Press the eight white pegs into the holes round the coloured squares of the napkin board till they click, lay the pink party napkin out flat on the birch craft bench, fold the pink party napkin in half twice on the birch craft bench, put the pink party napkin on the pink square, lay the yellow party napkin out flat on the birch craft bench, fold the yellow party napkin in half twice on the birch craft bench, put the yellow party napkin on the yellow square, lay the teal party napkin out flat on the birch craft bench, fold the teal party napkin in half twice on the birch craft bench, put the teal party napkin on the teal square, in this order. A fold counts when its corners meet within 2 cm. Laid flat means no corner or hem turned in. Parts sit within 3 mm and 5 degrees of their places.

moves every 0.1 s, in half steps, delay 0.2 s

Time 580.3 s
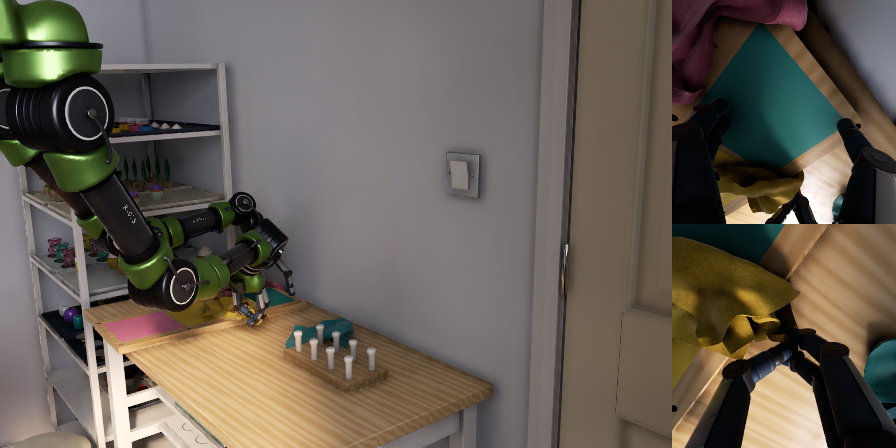C512 R445644645508597523598497480000t500506640i512508649m488493642e416591553 L450639690500600500596500474120t500569645i512432647m488433647e368585637

hold
L489488506500496500500t500491500i500508500m500508500
L474476517500494500500t500488500i500512500m500511500
L462462529500488500500t500491500i500507500m500507500
L452454537500486500500t500491501i500507501m500506501
L447448540500484500500t500498500i500502500m500502500
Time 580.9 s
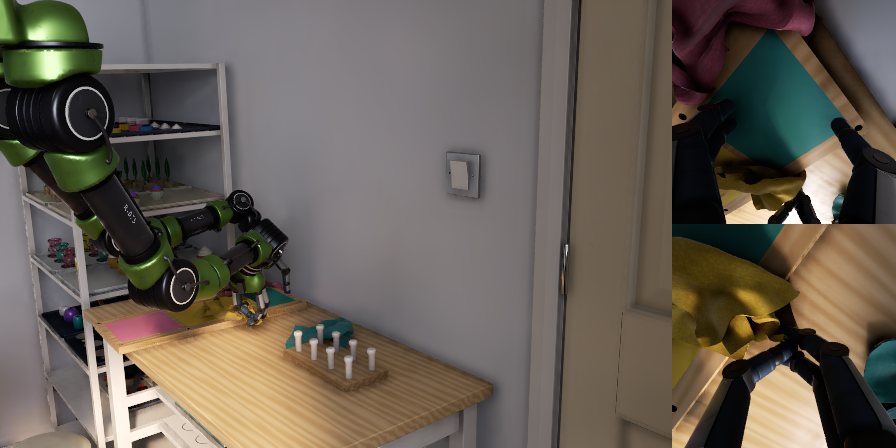C512 R445644645508597523598497480000t500506640i512508649m488493642e416591553 L448637692500600500597500476102t500560646i512441647m488441647e367586637

L443448542500482500500t500489501i500508501m500508501
L441454541500480500500t500477499i500518500m500518500
L437462542500480500500t500497500i500502500m500502500
L434476546500478500500t500509499i500495499m500495499
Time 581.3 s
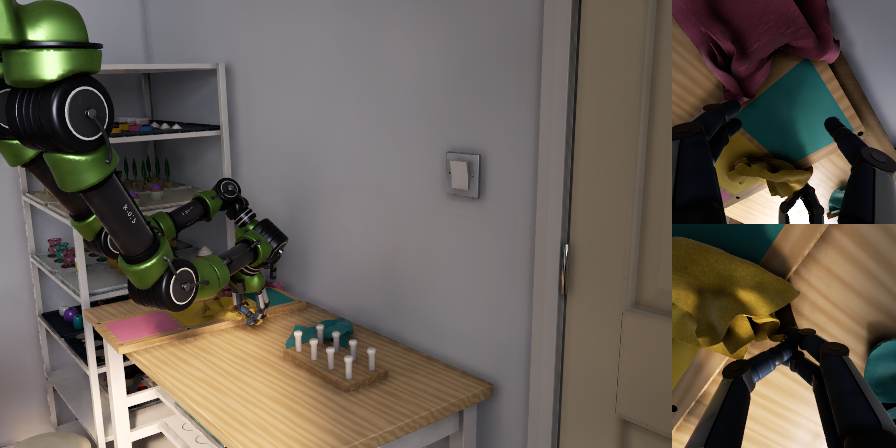C512 R445644645508597523598497480000t500506640i512508649m488493642e416591553 L439629699500600500599500485089t500552646i512447647m488446648e363587638

L431488550500476500500
L431500550500474500500
L431506548500476500500
L441508539500480502500
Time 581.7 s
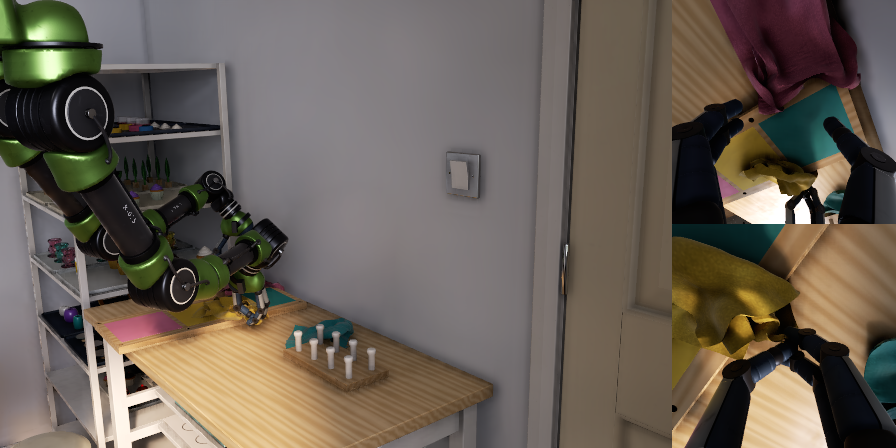C512 R445644645508597523598497480000t500506640i512508649m488493642e416591553 L428626707501600500600499499092t500555646i512446647m488446647e359588640

L455506530500484502500
L474502519
hold
L496498501502498500500
